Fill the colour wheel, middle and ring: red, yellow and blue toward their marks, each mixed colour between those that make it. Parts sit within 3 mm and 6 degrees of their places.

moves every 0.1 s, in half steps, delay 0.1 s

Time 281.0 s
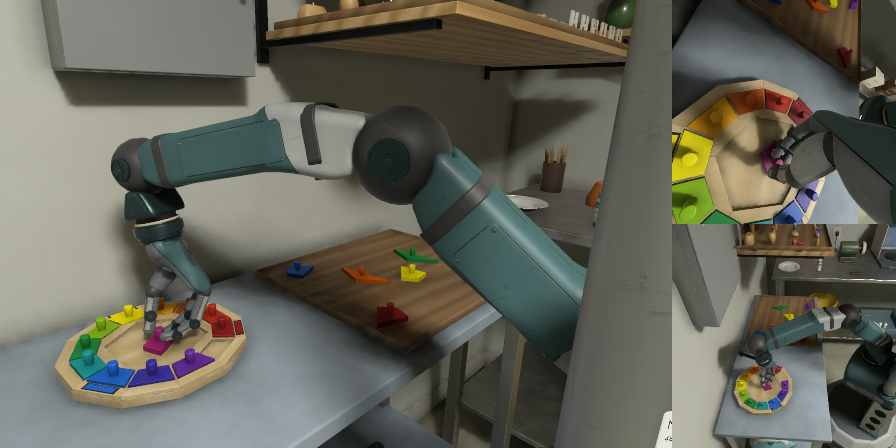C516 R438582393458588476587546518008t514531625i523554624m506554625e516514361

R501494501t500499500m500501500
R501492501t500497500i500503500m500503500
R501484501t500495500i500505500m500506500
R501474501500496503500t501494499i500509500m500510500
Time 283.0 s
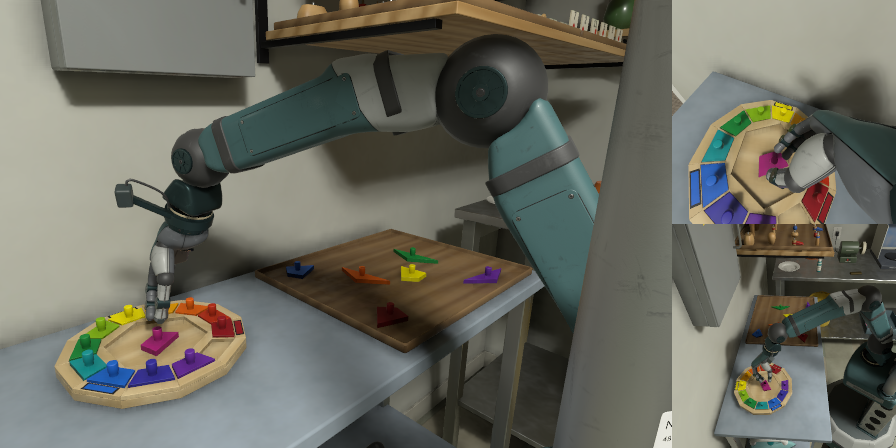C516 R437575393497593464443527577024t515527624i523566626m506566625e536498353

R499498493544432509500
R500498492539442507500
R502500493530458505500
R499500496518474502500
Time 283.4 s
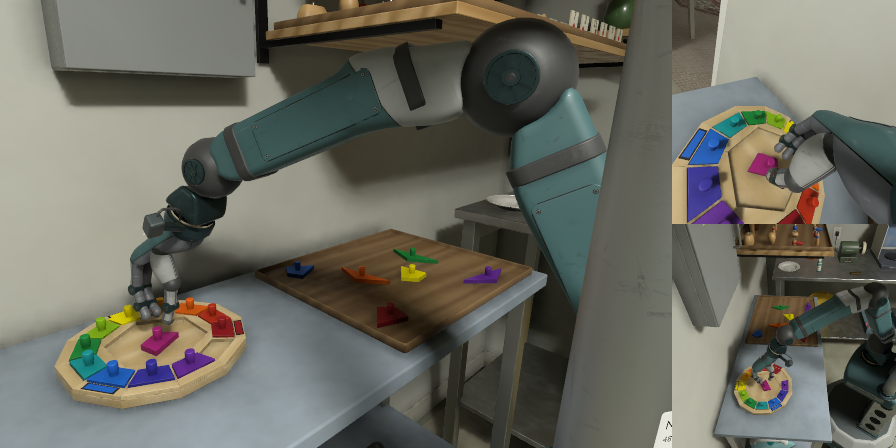C516 R437575393502600493413505549024t515527624i523567626m506566625e540495350

R499500499508488500500
hold
hold
R499516499
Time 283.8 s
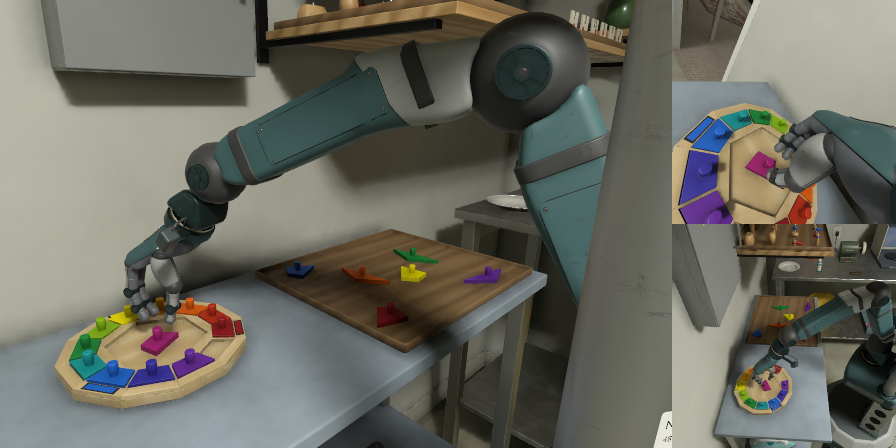C516 R437575393502600499409502542024t515527624i523567626m506566625e541495350

R497532497
R496536496
R497526494500498500500
R500514497
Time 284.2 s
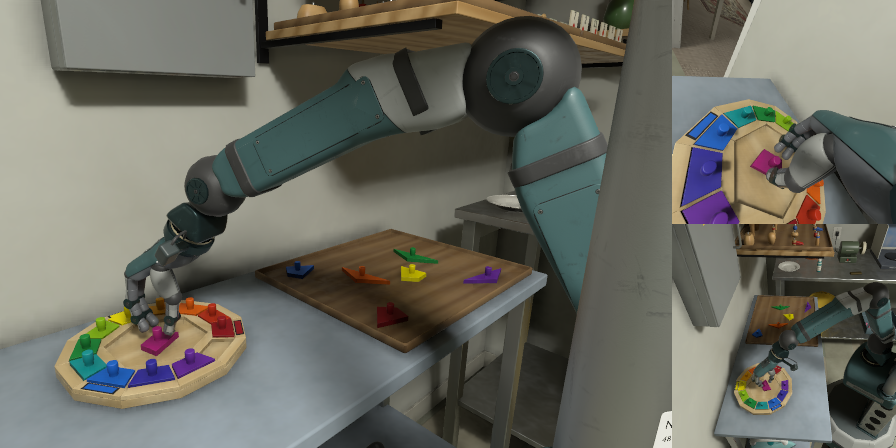C516 R437580393502600499409502542024t515527624i523567626m506566625e539496351

hold
hold
Rt500505500i500494500m500496501
hold
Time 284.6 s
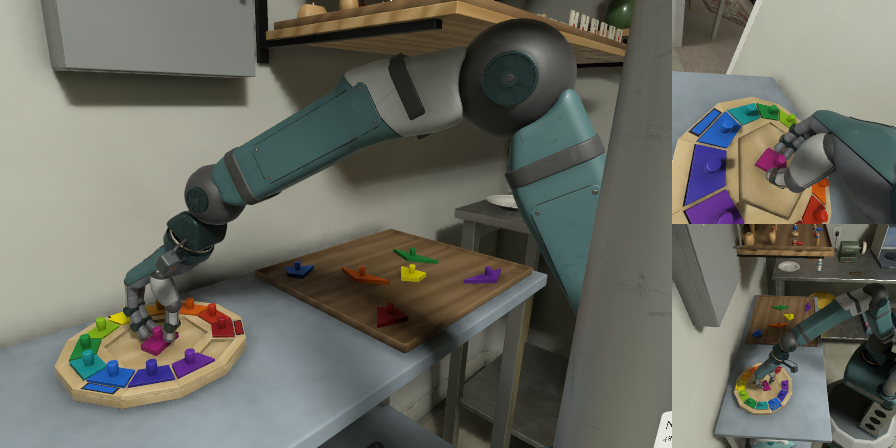C516 R437582392502600499409502541022t515528624i523565626m506565625e538496351

Ri500494500m500495500
Rt500504500i500494499m500494499
Rt500504500i500494500m500494500
Rt500504500i500495500m500495500
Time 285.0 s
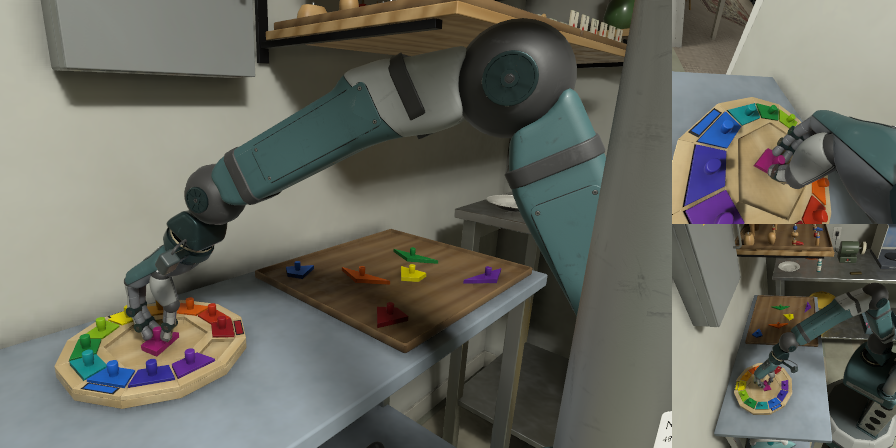C516 R437582392502600499409502541011t515533624i524558625m506559625e538496351

Rt500504500i500495500m500495500
R500500500t500501499i500498499m500499499
Rt500504499i500498499m500499499
R499500499
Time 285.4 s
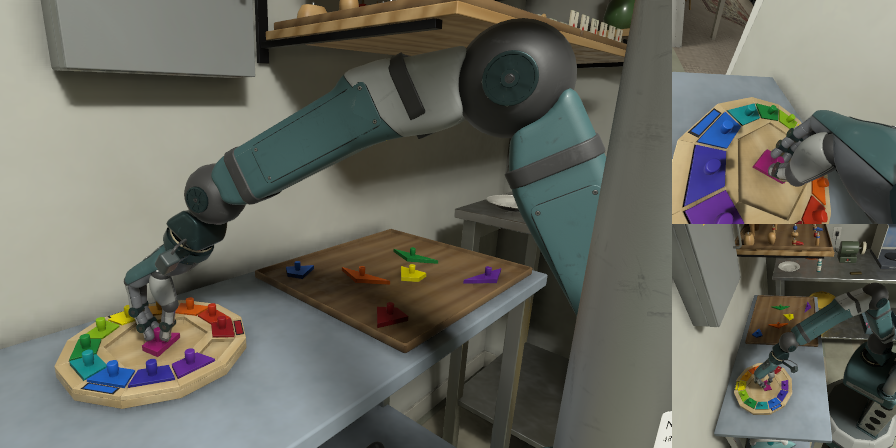C516 R436582392502600499409502541007t515534625i524555626m506556626e538496351

Rt500505499m500497499
R500498500
R501496501
R501492501
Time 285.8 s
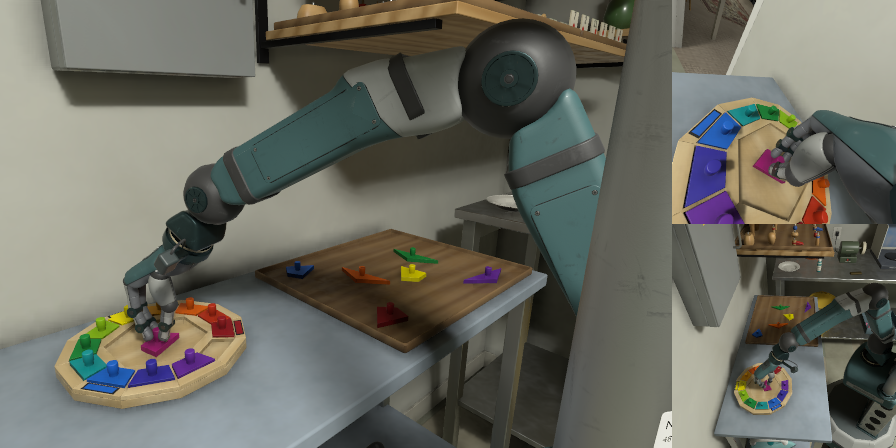C516 R436582392502600499409502541006t515535624i524555625m506556625e538496351

R503486500
R511480498
R524478497501500501500
R550486492503498500500
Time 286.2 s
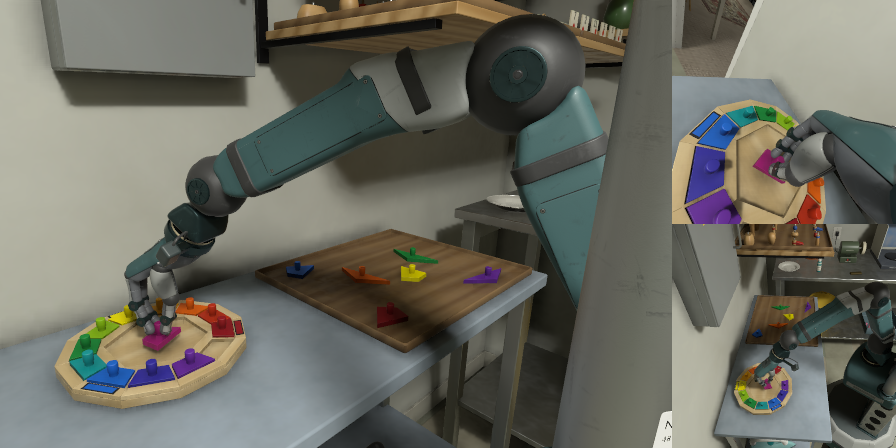C516 R439578392501600500409501541006t515535624i524555625m506556625e541495349

R571494488506498500500
R587498485506498500500
R587500485506498500500
R567502487504498499500
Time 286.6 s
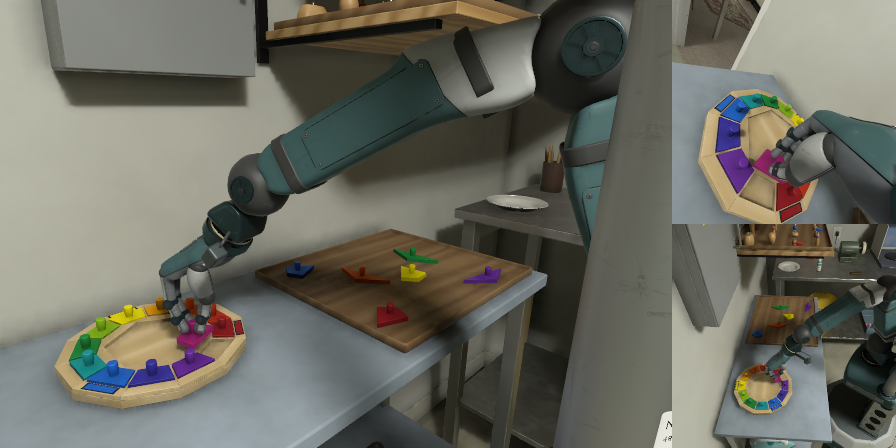C516 R455577389500600504408499540006t515535624i524555625m506556625e555490344

R543504493
R520504498
hold
hold
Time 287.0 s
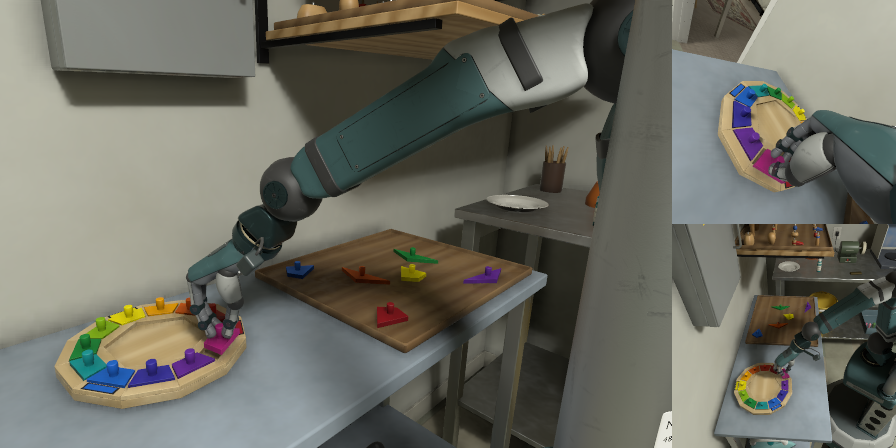C516 R460578388501600505408499539006t515535624i524555625m506556625e560489342

hold
R499504501503496497500
R499510501504492496500
R499514501
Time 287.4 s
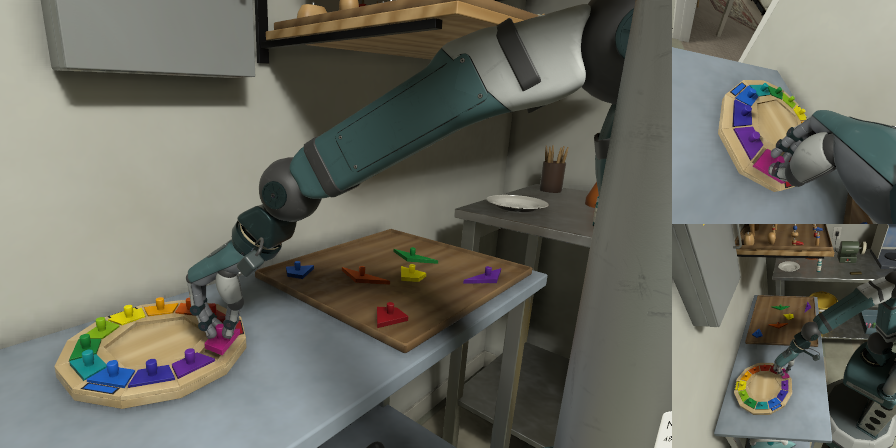C516 R460579388502600506407500537006t515535624i524555625m506556625e559489342

R497514500
R494510500
R491506503t501505499
R490504504
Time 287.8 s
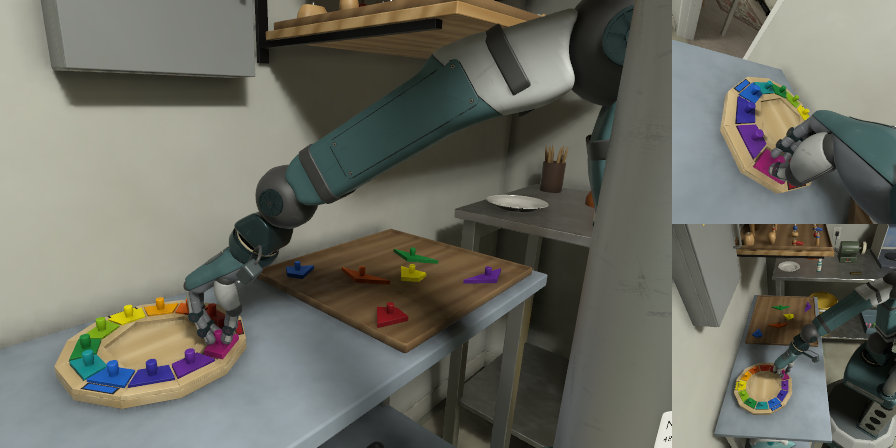C516 R459581388503600506407500536006t515535624i524555625m506556626e557489343

R487504504501498501500
R489502502
R491502503
R496504501500500500500
